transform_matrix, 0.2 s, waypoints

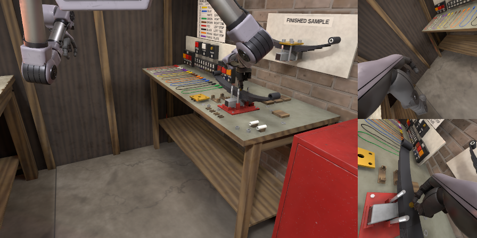R 397 -562 980, 2 -16 -99, 95 -30 6, 0, tips 11 42 122, 21 50 123, 5 45 63, -12 43 56, -28 40 51. L 442 298 1143, 0 0 -100, -100 1 0, 38, tips 15 -10 115, 24 -82 117, 5 -43 74, -11 -40 66, -27 -38 59. Base. Camera -801 -149 1353, 91 -6 -41, -7 -100 -1
right matrix: 0.304 0.952 0.016 0.397 0.942 -0.298 -0.156 -0.562 -0.144 0.063 -0.988 0.980; gripper: 0.000; thumb: 0.011 0.042 0.122; index: 0.021 0.050 0.123; middle: 0.005 0.045 0.063; ring: -0.012 0.043 0.056; little: -0.028 0.040 0.051
left matrix: -0.007 -1.000 0.002 0.442 -1.000 0.007 0.000 0.298 0.000 -0.002 -1.000 1.143; gripper: 0.038; thumb: 0.015 -0.010 0.115; index: 0.024 -0.082 0.117; middle: 0.005 -0.043 0.074; ring: -0.011 -0.040 0.066; little: -0.027 -0.038 0.059
base: 0.000 0.000 0.000

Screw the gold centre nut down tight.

right matrix: 0.718 0.692 -0.069 0.394 0.679 -0.719 -0.145 -0.560 -0.150 0.057 -0.987 0.974; thumb: 0.016 0.042 0.122; index: 0.021 0.048 0.121; middle: 0.005 0.045 0.062; ring: -0.012 0.042 0.056; little: -0.027 0.040 0.051
left matrix: -0.007 -1.000 0.001 0.441 -1.000 0.007 0.001 0.300 -0.001 -0.001 -1.000 1.143; thumb: 0.016 -0.010 0.115
